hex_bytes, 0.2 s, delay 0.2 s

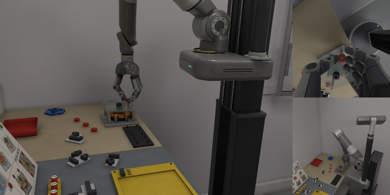R -84 372 1295, 0 100 0, 97 0 -26, 20, tips 0 -20 174, 30 18 176, 0 23 178, -30 18 176. Base. Camera 467, 0 28 96, 100 -2 0

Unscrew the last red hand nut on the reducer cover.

7F07FC7FF80180424DF96800800800800800800800800800800800800800800800
